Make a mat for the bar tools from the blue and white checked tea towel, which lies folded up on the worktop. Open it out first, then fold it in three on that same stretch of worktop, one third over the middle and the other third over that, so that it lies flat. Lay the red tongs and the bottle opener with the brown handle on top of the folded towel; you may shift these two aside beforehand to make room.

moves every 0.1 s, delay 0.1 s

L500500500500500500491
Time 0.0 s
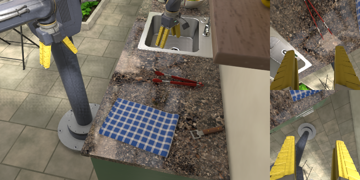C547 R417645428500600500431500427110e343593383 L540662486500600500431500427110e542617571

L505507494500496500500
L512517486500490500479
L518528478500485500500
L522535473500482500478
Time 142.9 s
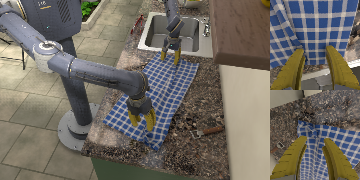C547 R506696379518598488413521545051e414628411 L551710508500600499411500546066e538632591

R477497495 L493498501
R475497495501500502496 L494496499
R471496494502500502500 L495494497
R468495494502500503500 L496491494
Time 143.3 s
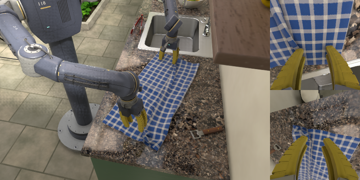C547 R496695377516598490413519546047e404626402 L548709508500600499411500546066e538632592

R467495493502500503500 L496490493
R467495493502500503497 L497490492
R466495493503500503500 L497491489
R465495493503500503497 L497492484
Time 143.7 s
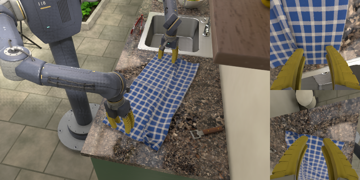C547 R483693374512599492412515546045e391622393 L546705506500600499411500546066e538631590

R461494492502500503500e466495485 L498494469
R456494491502500504500 L498495452
R454494490503500504500 L498497444
R455493491503500504496 L499498444
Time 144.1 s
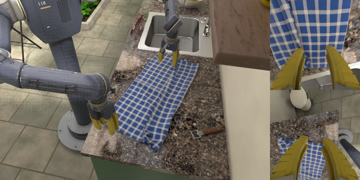C547 R466690371508600495412510546043e376619386 L545702492499600499411500546066e541631578

R455493491503500504500 L499498444
R454494491503500504500 L499498443
R455494491503500503500 L499499444e496499445
R459493492502500503500 L499502448
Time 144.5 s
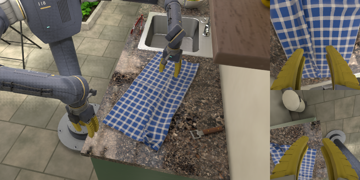C547 R446687367503600499412503547041e360615382 L545702468499600500411499546066e542633554

R471496494 L498509462
R486498497501500502497 L497517479
L495519492
R500499500 L492517498
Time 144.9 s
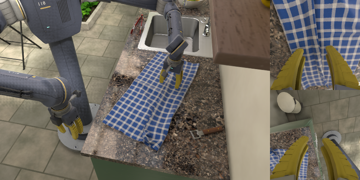C547 R433686364501600500412500547041e349613380 L544704452499600500411499546066e540635536

L484510503
L478504508
R500500500 L475501511
L477500510
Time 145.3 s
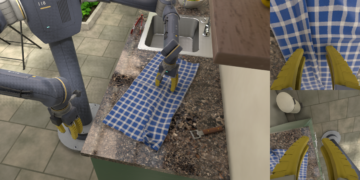C547 R433685364500600501412499547039e350613380 L538710452500600500411500546066e540637537

L486499506
hold
hold
hold
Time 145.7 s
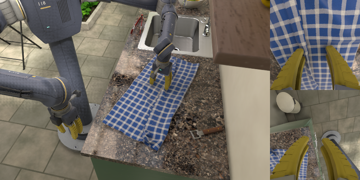C547 R433685364500600501411499547039e350613380 L532710455500600499411500546067e540637540

L489500504
L479500508
L476496507
L478492502
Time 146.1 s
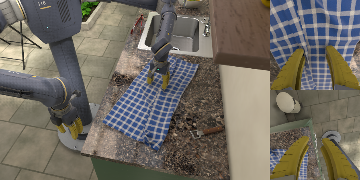C547 R433685364500600501411499547039e350613380 L527709456500600499411500546067e540637541

L484485490
L489480477
L494485461
L498493450
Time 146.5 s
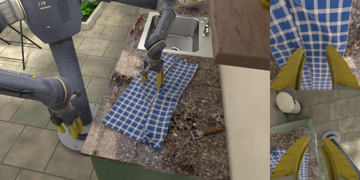C547 R433685364500600501411499547039e350613380 L520704452500600499411500546066e540633536

L500498444
L500498443
L500498444
L500499444
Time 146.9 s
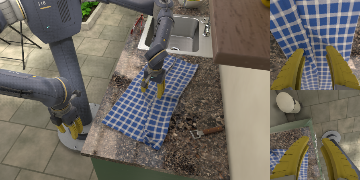C547 R433685364499600501411499547039e350613380 L519702429499600500411499546066e533633514

L500500443
L499502446
L498509463
L498517481
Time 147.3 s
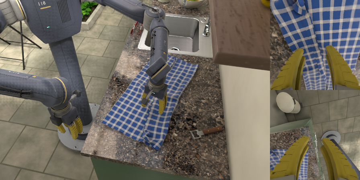C547 R433685364499600501411499547039e350613380 L520701408498600500411498546066e518634491

L496520492
L491517497
L484510503
L478503507
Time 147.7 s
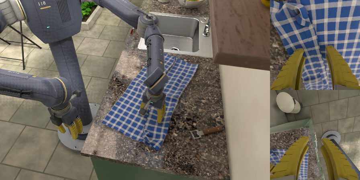C547 R433685364500600501411499547039e350613380 L518708400499600500411499546066e513639486

L475500509
L474500508
L475500508
L476498508
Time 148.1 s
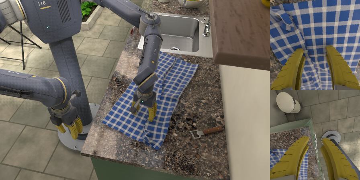C547 R433685364500600501411499547039e350613380 L507709403500600499411500546066e515639489

L480491506
L485483503
L491477500
L495478499
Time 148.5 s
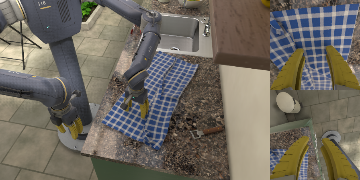C547 R433685364500600501411499547039e350613380 L498706406500600499411500546066e517636490

L498487499
L500495499
hold
hold
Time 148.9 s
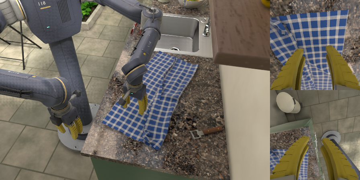C547 R433685364500600501412499547039e350613380 L497699405500600499411500546066e517632489

L506501489499493500497
L513501478498485500500
L517501469497480500500
L520501465496477500500
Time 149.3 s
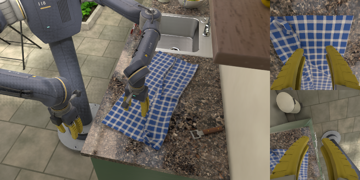C547 R433685364500600501411499547039e350613380 L500700401499600499407500536066e514632486

L521502462496476500496
L521502463496476500495
L517506468496479500500
L514510475496484499500
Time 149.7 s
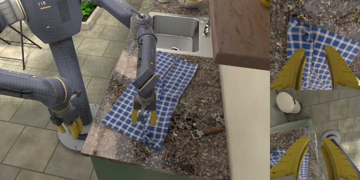C547 R433685364500600501411499547039e350613380 L508700385499600494400499503060e502634475

L508515485497491499500
L503517494497496499500
L496516498498499499500
L491511498500500499500
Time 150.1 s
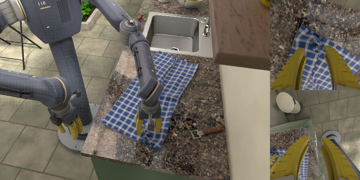C547 R433685364500600501411499547039e350613380 L512706379500600490401499487060e492637468

L484506497501500500500
L481503498502500500500
L480501498502500500500
L478500497503500500500e490496494
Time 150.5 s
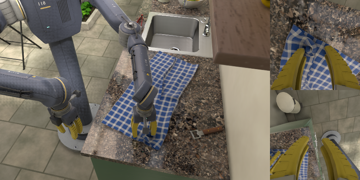C547 R433685364500600501412499547039e350613380 L506709378501600492401499487060e490639467

L478501498503500500500
L479500498503500500500
L479500498502500501500
L479500497502500501500
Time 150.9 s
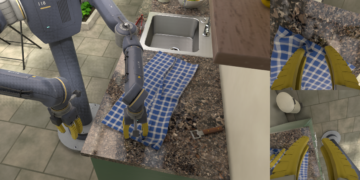C547 R433685364500600501412499547039e350613380 L497710377501600496401500487060e486638464

L479500497503500501500
L479498498
L486487499501500500500
L495476500501500500500
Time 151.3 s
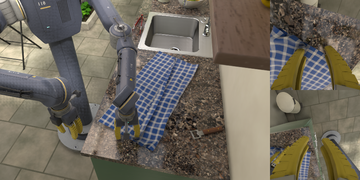C547 R433685364500600501412499547039e350613380 L487709375499600499401499487060e481638461

L499473500
L500478500
L501487500
L500495500
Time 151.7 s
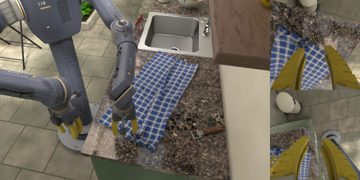C547 R433685364500600501412499547039e350613380 L486699375500600499401499487060e482633462

hold
hold
hold
hold
